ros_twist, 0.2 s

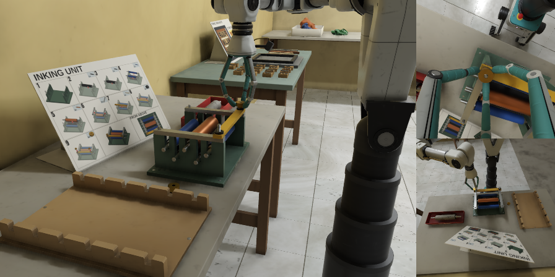R 362 -215 154, 0 0 -100, 20 98 0, 28, tips 0 -20 200, 19 11 200, -16 10 200. Camera 179 836 457, 24 -90 -37, -97 -26 0

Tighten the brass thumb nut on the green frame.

twist: {linear: {x: -0.001, y: -0.002, z: -0.001}, angular: {x: 0.00, y: 0.00, z: 0.00}}
gripper: {position: 0.033}
thumb: {thumb_x: 0.000, thumb_y: -0.027, thumb_z: 0.000}
index: {index_x: 0.021, index_y: 0.010, index_z: -0.001}
middle: {middle_x: -0.018, middle_y: 0.010, middle_z: 0.000}
